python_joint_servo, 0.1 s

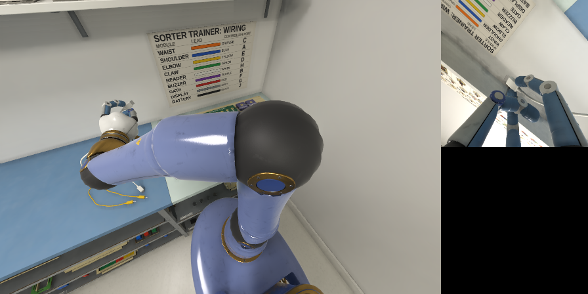R joints -44 -1 9 123 -100 66 21, 497 214 371, 98 -19 -8, 17 96 -21, 22, tips 0 28 101, 13 2 144, -14 3 145. Torso joints 454. Base. Camera 9 117 654, 57 -28 -77, -44 -90 0
arm.servo_j([-0.777, -0.017, 0.161, 2.146, -1.743, 1.157, 0.367])
arm.gripper.move(0.022)
arm.move_thumb(0.000, 0.028, 0.101)
arm.move_index(0.013, 0.002, 0.144)
arm.move_middle(-0.014, 0.003, 0.145)
torso.move(0.454)
base.move(0.000, 0.000, 0.000)

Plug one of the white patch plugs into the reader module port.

arm.servo_j([-0.734, -0.013, 0.122, 2.154, -1.712, 1.082, 0.512])
arm.gripper.move(0.007)
arm.move_index(0.000, 0.001, 0.139)
arm.move_middle(0.000, 0.002, 0.139)
